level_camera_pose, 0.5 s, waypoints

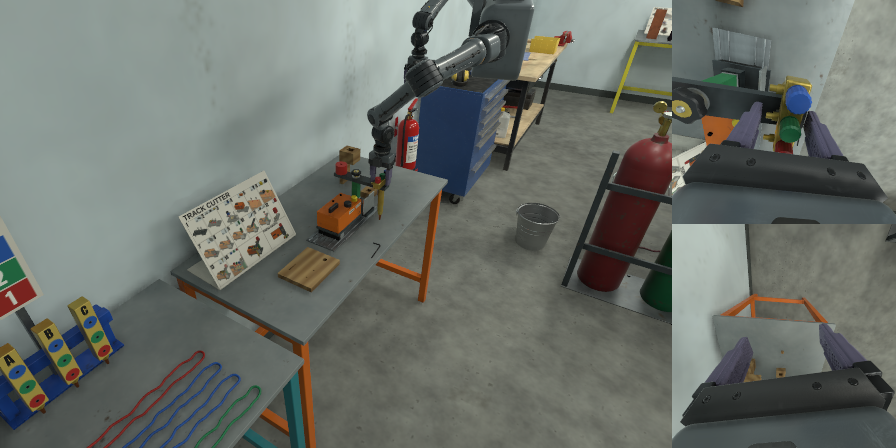R 399 655 2213, 0 100 0, 95 0 -31, 94. L 175 868 1573, 0 100 0, 84 0 -55, 60. Base. Camera 1079, -1 57 82, 100 1 0
R600664803500600500595500469094 L544717643500600500584500445060 B500500500

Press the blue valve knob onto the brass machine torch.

L544717643500600500584500445020
